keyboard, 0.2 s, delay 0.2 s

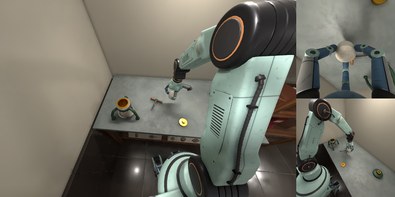R 178 577 440, 0 100 0, -87 0 -50, 49, tips 0 -33 146, 28 17 146, -27 16 146. Base. Camera 700, 0 82 57, 100 0 0

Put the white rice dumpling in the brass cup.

> a21 r24 s4 x15
